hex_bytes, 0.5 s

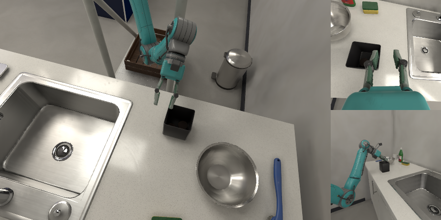R 26 518 314, -22 61 -76, -98 -15 16, 40. Camera 1575, 5 87 48, 100 -6 0

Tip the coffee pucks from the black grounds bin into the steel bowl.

7D36FB7AB80183BA4895E
